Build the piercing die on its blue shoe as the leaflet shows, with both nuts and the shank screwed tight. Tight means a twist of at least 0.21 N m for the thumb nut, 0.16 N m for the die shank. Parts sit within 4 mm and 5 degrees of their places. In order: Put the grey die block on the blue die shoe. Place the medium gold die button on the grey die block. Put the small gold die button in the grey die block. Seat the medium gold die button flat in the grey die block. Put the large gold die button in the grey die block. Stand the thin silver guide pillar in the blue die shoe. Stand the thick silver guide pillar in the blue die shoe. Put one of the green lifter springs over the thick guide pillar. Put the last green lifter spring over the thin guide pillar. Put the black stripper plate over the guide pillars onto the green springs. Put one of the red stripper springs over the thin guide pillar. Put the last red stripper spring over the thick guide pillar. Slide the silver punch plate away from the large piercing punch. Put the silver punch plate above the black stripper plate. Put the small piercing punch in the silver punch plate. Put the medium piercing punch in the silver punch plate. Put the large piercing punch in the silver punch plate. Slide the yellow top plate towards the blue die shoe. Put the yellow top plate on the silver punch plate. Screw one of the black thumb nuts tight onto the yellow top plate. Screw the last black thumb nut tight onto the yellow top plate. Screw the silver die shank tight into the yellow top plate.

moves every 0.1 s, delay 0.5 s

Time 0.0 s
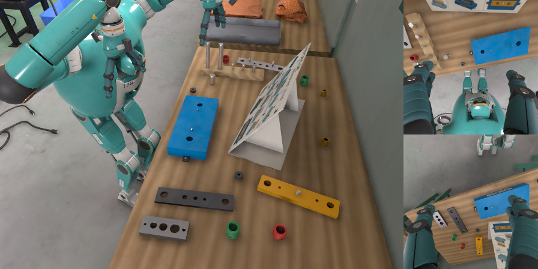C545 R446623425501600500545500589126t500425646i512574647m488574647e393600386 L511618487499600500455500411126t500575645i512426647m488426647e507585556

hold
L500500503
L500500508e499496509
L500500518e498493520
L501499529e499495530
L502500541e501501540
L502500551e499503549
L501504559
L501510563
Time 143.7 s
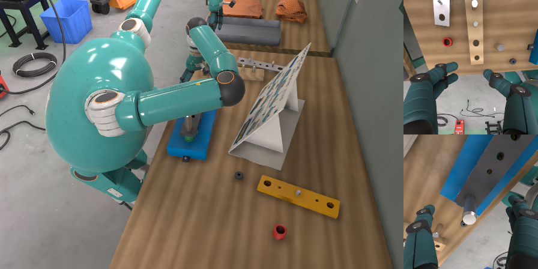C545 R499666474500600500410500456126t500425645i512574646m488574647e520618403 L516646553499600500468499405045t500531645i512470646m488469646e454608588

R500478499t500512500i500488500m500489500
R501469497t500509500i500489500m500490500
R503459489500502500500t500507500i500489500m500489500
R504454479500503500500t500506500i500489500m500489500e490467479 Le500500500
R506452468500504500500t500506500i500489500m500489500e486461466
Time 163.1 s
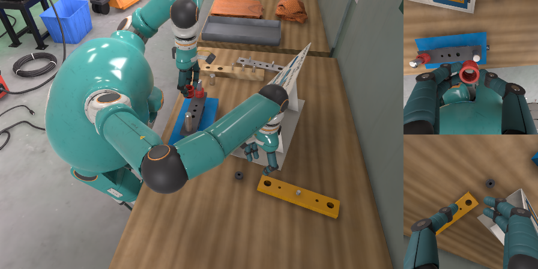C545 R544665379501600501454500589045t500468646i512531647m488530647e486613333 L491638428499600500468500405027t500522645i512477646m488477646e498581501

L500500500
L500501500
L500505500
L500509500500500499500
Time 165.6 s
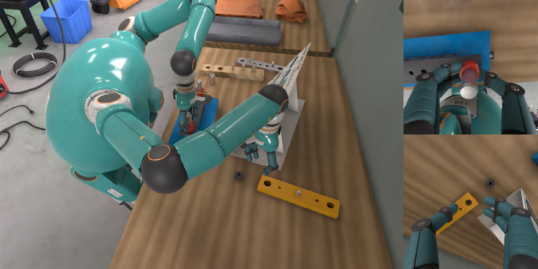C545 R544665380501600501454500589045t500468646i512531647m488530647e486613332 L491670426501600501468501405027t500522645i512477646m488477646e504592496

L500495500t500513500i500488500m500488500
L500490501t500520500i500481500m500480500
L503480504500497500500t500526500i500475500m500474500
L506471509500493500500t500526500i500472500m500471500
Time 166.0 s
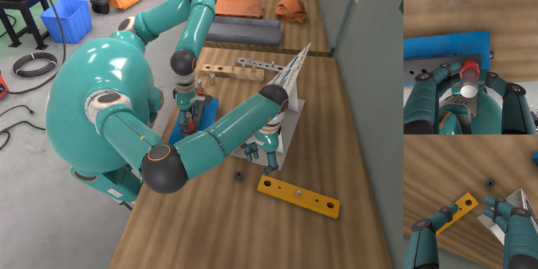C545 R544665380501600501454500589045t500468646i512531647m488530647e486613332 L491669426501600501468501405031t500524645i512476646m488476646e504592496

L511466518500488500500t500521500i500476500m500477500
L517465527500482500500t500516500e492482531
L523472537500476500500e492484539
L528481544501471500500e493489543
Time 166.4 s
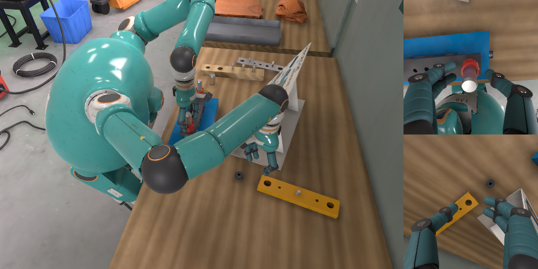C545 R544665379501600501454500589045t500468646i512531647m488530647e486613332 L491666426501600501468501405059t500539646i512462647m488462646e504591497

L531491549501467501500m500499500e493495545
L533497551500465501500e492499546
L533500552500465500500
L533499552501465500500
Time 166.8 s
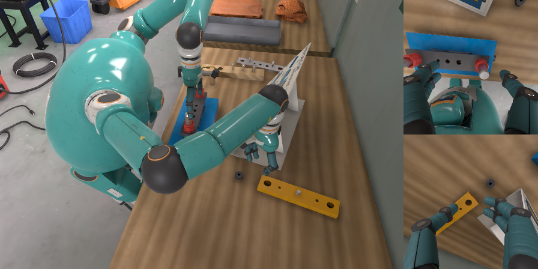C545 R544665379501600501454500589045t500468646i512531647m488530647e486613332 L498650437501600500495500400113t500566646i512435647m488436647e500583511

L532500552501465500500
L533500552500465500500
L533500552500465500500e487504531
L533500552500465500500e487504526
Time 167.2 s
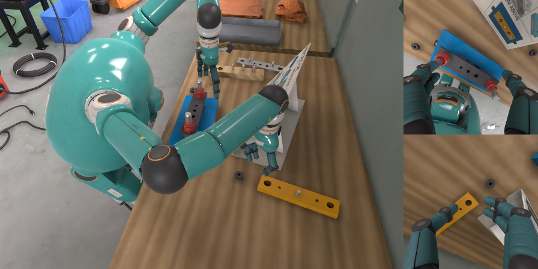C545 R544665380501600501454500589045t500468646i512531647m488530647e486613332 L512648459500600501545501411115t500567646i512435647m488435647e497582531

L533500551500465500500e489506523
L532500551500465500500e492508520
L532499552500466500500e493507517
L533500552500466500500e495507513
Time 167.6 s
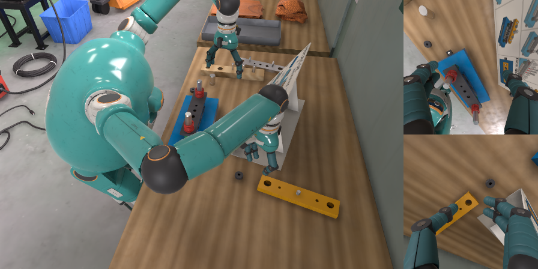C545 R544665380501600501454500589045t500468646i512531647m488530647e486613332 L525648479499600501580501441115t500567646i512435647m488435647e493584544

L533502552501465500500e498507509
L532505552501465500500e500508507
L532512552500465499500
L532521551500465499500
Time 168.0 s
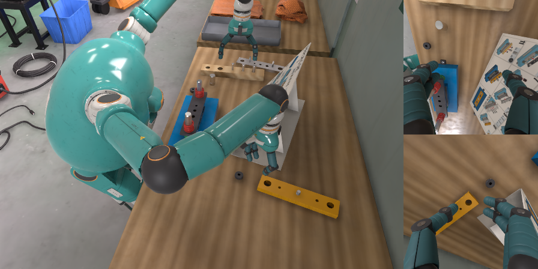C545 R544665380501600501454500589045t500468646i512531647m488530647e486613332 L540648504498600499600502496115t500567646i512435647m488435647e488588556

L532531550500466500500
L531540547500468500500
L526545541500472499500
L521546533500478499500
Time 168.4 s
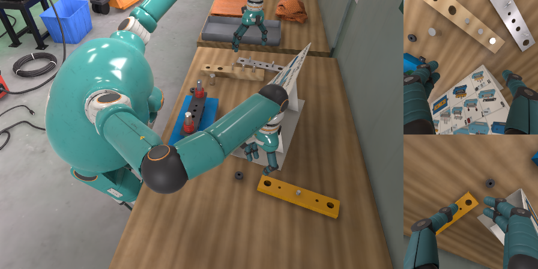C545 R544665379501600501454500589045t500468646i512531647m488530647e486613332 L555650527498600498588503547115t500567646i512435647m488435647e488592560

L515542524500484499500
L511535515500489499500
L506523507
L502514502501499499500
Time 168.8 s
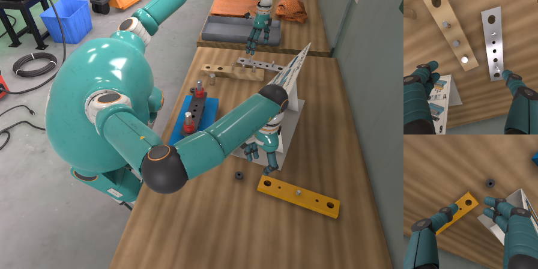C545 R544665380501600501454500589045t500468646i512531647m488530647e486613332 L568667547499600497556504583115t500567646i512435647m488435647e495602560

L500509500
Li500505502
L500508499502500500500
Li500506502
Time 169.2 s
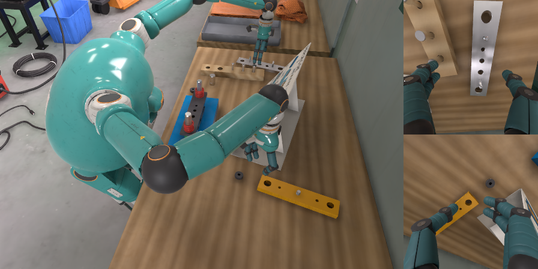C545 R544665380501600501454500589045t500468646i512531647m488530647e486613332 L572681555500600496540504591116t500567646i512434647m488435647e499610559

Lt500498499i500502501m500504500
Lt500498500i500501501m500510502
Lm500510502
Lm500510502
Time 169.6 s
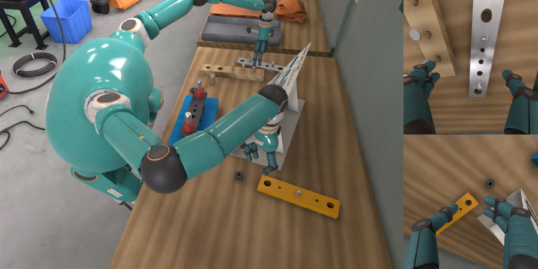C545 R544665380501600501454500589045t500468646i512531647m488530647e486613333 L572681555499600494540506592117t500567646i512431645m488435647e499612559

Lm500510501
Lm500510501
Li500503501m500510501
Lm500510500
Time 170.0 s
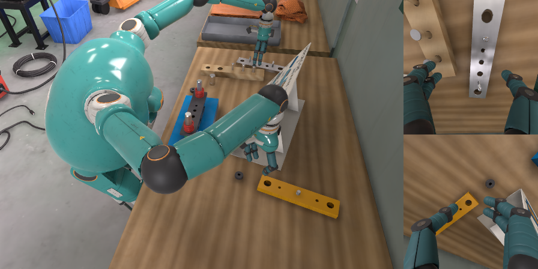C545 R544665380501600501454500589045t500468646i512531647m488530647e486613332 L572682555499600494540506592113t500565646i512430645m488440648e499612559

Lm500510500
Lm500510500
Li500504502m500510500
Li500503501m500510499
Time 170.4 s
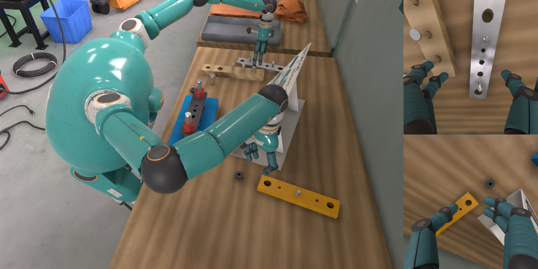C545 R544665379501600501454500589045t500468646i512531647m488530647e486613332 L572682555499600494540506592108t500565646i512427644m488453649e499612559

Lm500510499
L501506500i500503501m500510498
L501509500t500501500m500509499e499497498
L500513499m500508499
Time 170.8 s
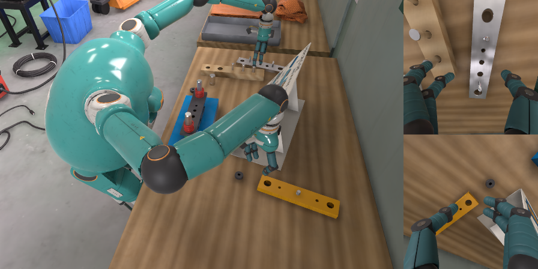C545 R544665379501600501454500589045t500468646i512531647m488530647e486613332 L572682555499600494540505592103t500565646i512426644m488464649e499612559

L500521499t500502500i500503502m500507499
L500530499505501500500m500506499
L500536500
L502501500500500500500
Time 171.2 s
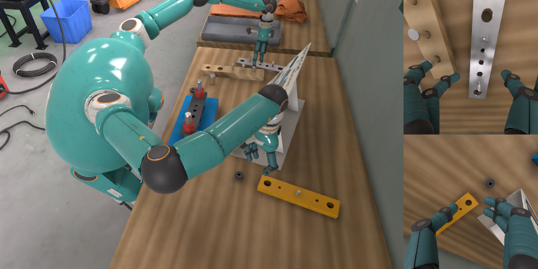C545 R544665379501600501454500589045t500468646i512531647m488530647e486613333 L572682555499600494540505592098t500565646i512424642m488476648e500611559

L502502500500500500500
Li500512506
Li500508504
L501504501i500505503
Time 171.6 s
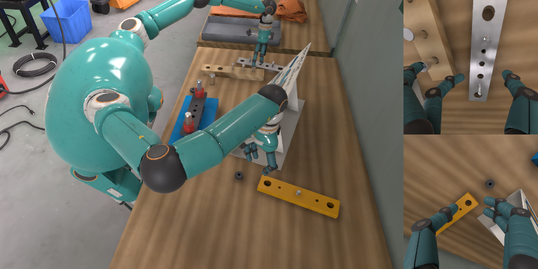C545 R544665380501600501454500589045t500468646i512531647m488530647e486612333 L573685555499600492540508591103t500567646i512413636m488482647e500613559

hold
L501502501i500506503
L500497500
L500492500504500499500
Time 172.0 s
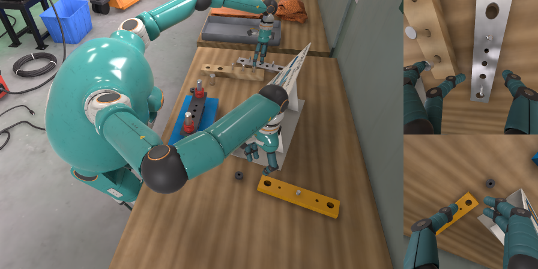C545 R544665379501600501454500589045t500468646i512531647m488530647e486613332 L573685555497599487540514591101t500567646i512416639m488483647e501616558

L500487500505500499500
L496487501505501499500
R500501500 L491489504505501499500
L487493507505500499500
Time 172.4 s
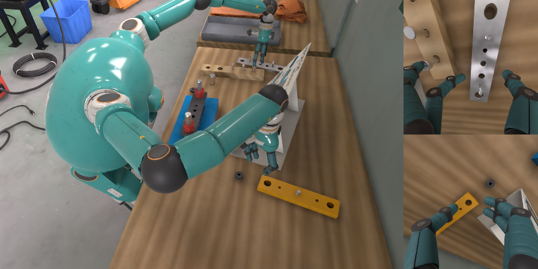C545 R544665379501600501454500589045t500468646i512531647m488530647e486613332 L573685555497599488540512591101t500568646i512416639m488483647e501614559

L486497507504500500500
L488500505502500500500
L492501504
L496500502
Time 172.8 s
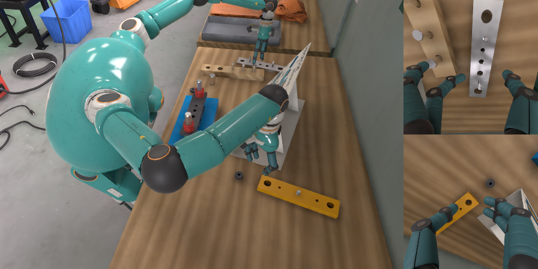C545 R544665379501600501454500589045t500468646i512531647m488530647e486612333 L572680556499600494540506591098t500568646i512421642m488483647e499611559

hold
hold
Lt500501500i500503503
Li500510504
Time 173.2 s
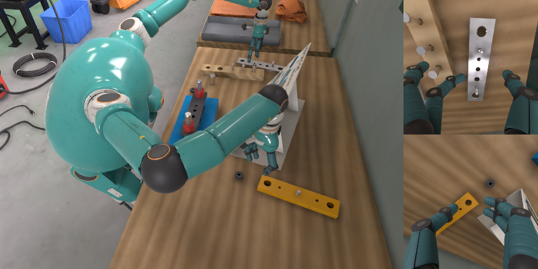C545 R544665380501600501454500589045t500468646i512531647m488530647e486613333 L566679559499600499540501591098t500568646i512421642m488483647e493606564

hold
Li500510504
Li500510503
Li500510503
Li500510503
Li500510502
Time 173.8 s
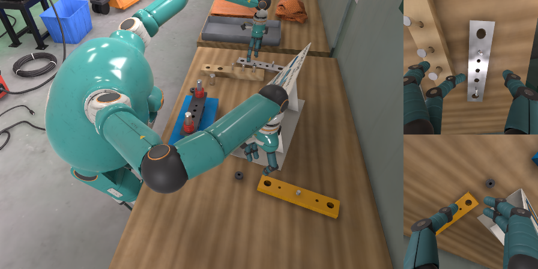C545 R544665380501600501454500589045t500468646i512531647m488530647e486613333 L566679559499600499540501591097t500568646i512426645m488483647e493606564

Li500510502
Li500510502
Lt500501500i500510501
Li500510501
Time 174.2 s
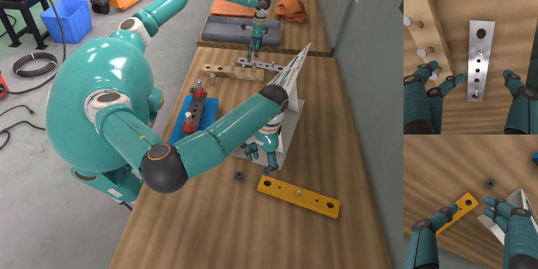C545 R544665380501600501454500589045t500468646i512531647m488530647e486613333 L566679559499600499540501591091t500569646i512438648m488483647e493606564

L500501500i500510501
L501504500i500510500
L502508499i500510500
L505512497i500510500
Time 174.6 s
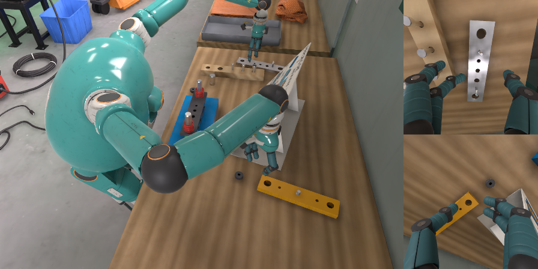C545 R544665380501600501454500589045t500468646i512531647m488530647e486613333 L566679559499600499540501591086t500569646i512447650m488483647e493606564

L509516495499500501500i500510499
L513520494i500510499
L514523493498500500500i500510499
L510523495i500510498
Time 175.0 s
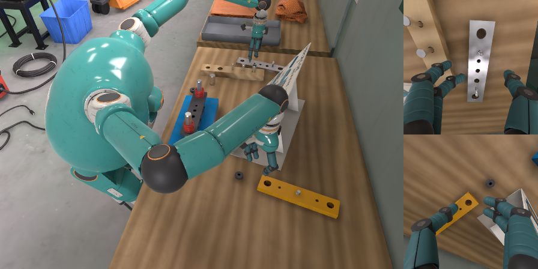C545 R544665380501600501454500589045t500468646i512531647m488530647e486613333 L566680559499600499540501591081t500570646i512460651m488483647e494607564

L505520498
L502515499500500500500i500505498
L500511499i500504498
Li500504498
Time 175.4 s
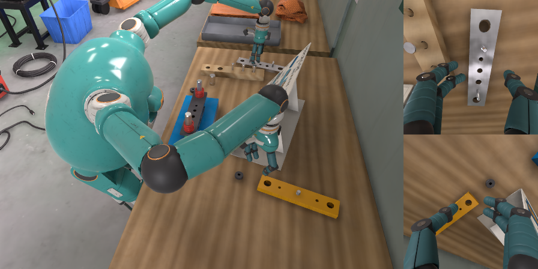C545 R544665380501600501454500589045t500468646i512531647m488530647e486613333 L570686557498600498540502591076t500570646i512470651m488483647e498611561

L500502501i500504498
Lt500500499
Lt500502499i500503499
Lt500487500i500504500m500504500
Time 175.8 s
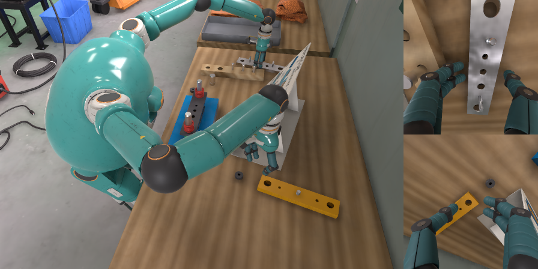C545 R544665380501600501454500589045t500468646i512531647m488530647e486613333 L572695555498600497540504591071t500570646i512480648m488483647e502617559

L500502500t500483500i500504500m500505500
L499503500i500504500
Lt500488500i500504500m500505500
Lt500494500i500504500m500505500
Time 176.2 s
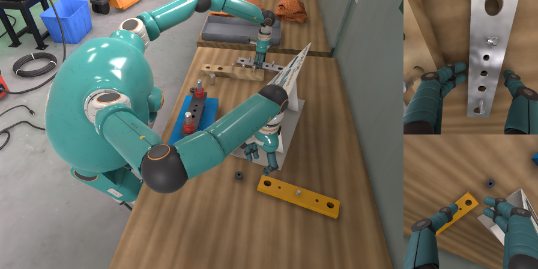C545 R544665380501600501454500589045t500468646i512531647m488530647e486613333 L572696555498600497540504591069t500570645i512484646m488484647e502618559

Li500504500
Li500499500m500505500
Li500499500m500503500
Lt500479500i500509496m500509496
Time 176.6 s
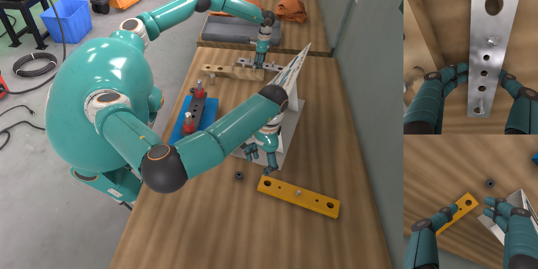C545 R544665380501600501454500589045t500468646i512531647m488530647e486613333 L572696555499600497540504591052t500557645i512489646m488487646e501618559

Lt500465497i500519491m500518491
Lt500454492i500526486m500525486
Lt500456493
Lm500526487
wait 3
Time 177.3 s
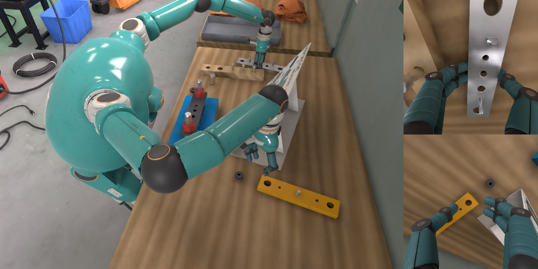C545 R544665380501600501454500589045t500468646i512531647m488530647e486613333 L572696555498600496540504591047t500554645i512489646m488490646e501618559

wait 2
L500501499
L499500500
L498498500
L496498500
L492498501e495492504
L488498503e491489507
L484498505
L482498507
L478498510
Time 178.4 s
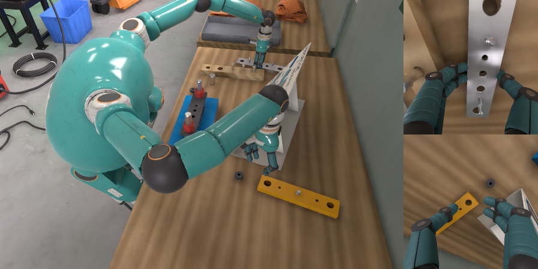C545 R544665380501600501454500589045t500468646i512531647m488530647e486613333 L572696555498600496540504591047t500553645i512489646m488489646e501617559

L475498513
L471498515
L468498516t500459493i500527486m500527485
L467498514
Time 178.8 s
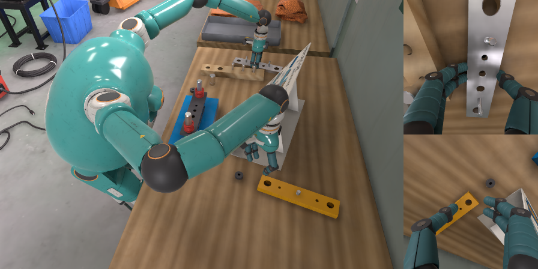C545 R544665380501600501454500589045t500468646i512531647m488530647e486612333 L567696557498600496540504591047t500553645i512489646m488489647e498614562

L466498512
L469498511e470500520
L472498511
L477498511
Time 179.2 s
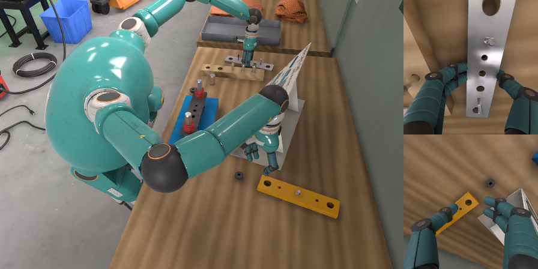C545 R544665380501600501454500589045t500468646i512531647m488530647e486612333 L555696562498600496540504591047t500553645i512489647m488489647e487610572

L482498511
L487499510
L490500509
L492500507
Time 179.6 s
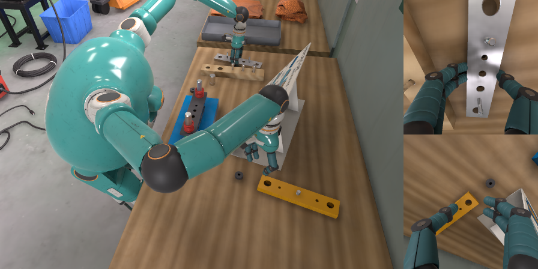C545 R544665380501600501454500589045t500468646i512531647m488530647e486612333 L543696567498600496540504591047t500553645i512489647m488489647e477609579

L495501506
L497501504
hold
hold
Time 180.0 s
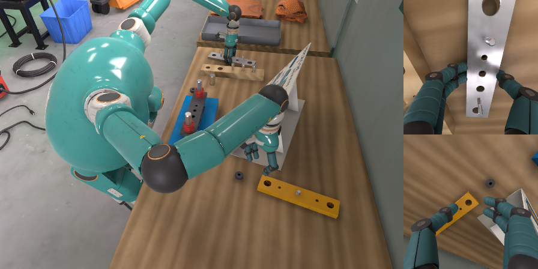C545 R544665379501600501454500589045t500468646i512531647m488530647e486612332 L536696571498600496541504591047t500553645i512488647m488489647e468610584

R500495500 L499500502t500468497i500521490m500521490
R500489500 L499499502t500489500i500508497m500508497
R500480501 Lt500501500i500499500m500499500
R499472501 Lt500502500i500498500m500498500
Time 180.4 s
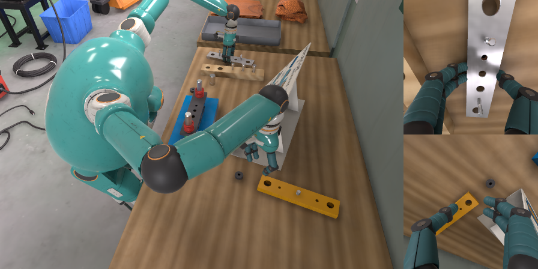C545 R544665379501600501454500589045t500468646i512531647m488530647e486612333 L535696572498600496540504591047t500553645i512488647m488489647e467610584

R500462500 Lt500503500i500497500m500497500
R500456500 Lt500504500i500497500m500497500
R500454500 Lt500510500i500479499m500480499
R500454500500500501500e505484511 L500499500t500515500i500467500m500464499
R500454500e506482513 L500495500t500514501i500461500m500458499
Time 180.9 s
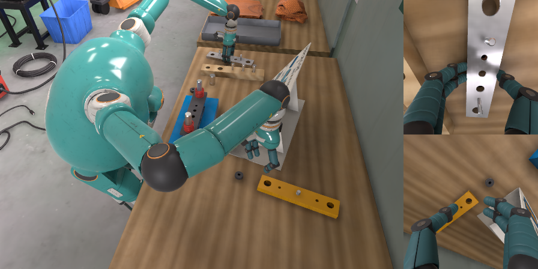C545 R544659380501600501454500589045t500468646i512531647m488530647e486610333 L535696572498600496540504591051t500554645i512487647m488487647e467610585

R500454501e505481514 L500489499i500464499m500464499
R500460501e502478514 L497479498t500504501
R500468500e499478512 L493471496t500504500
R500477499e497484508 L485471491501500500500
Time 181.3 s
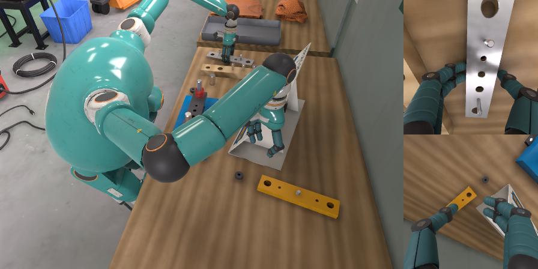C545 R544640379501600501454500589045t500468646i512531647m488530647e488605337 L535696573498600497540504591068t500561645i512476647m488477647e467610585

R500487500e500491506 L480478488502500500500t500502500
R500495500e500496503 L482488489502500500500t500498500
Re500498501 L488494492502500499500t500496500
Lt500494500
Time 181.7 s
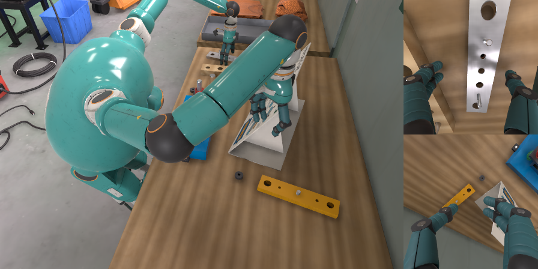C545 R544622380500600501454499589045t500468646i512531647m488530647e489596342 L534689572498600497540504591120t500573646i512437647m488437647e463608585

L498500499t500494500
Lt500495500
hold
B500500501
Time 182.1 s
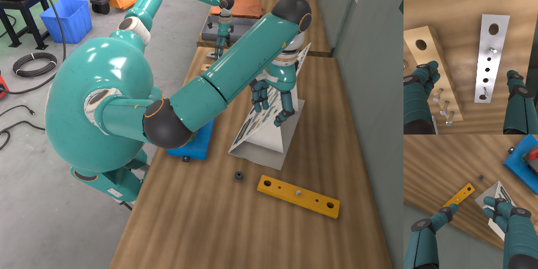C545 R544617379500600501454499589045t500468646i512531647m488530647e488593344 L526681568499600500540501591123t500575646i512435646m488435646e456608588

B502502507
B506504519
B510507532
B514510545
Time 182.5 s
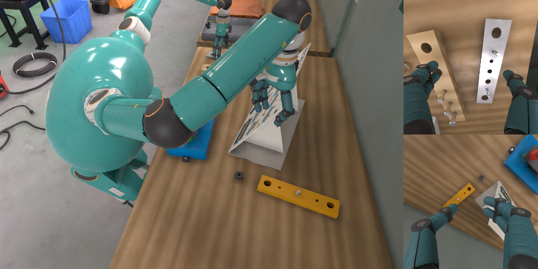C545 R544617380500600501454499589045t500468646i512531647m488530647e488593344 L525680567499600500540500591115t500567646i512435646m488435646e456608588

R501500501 B517513555
B519515564
B521517570
B522518574
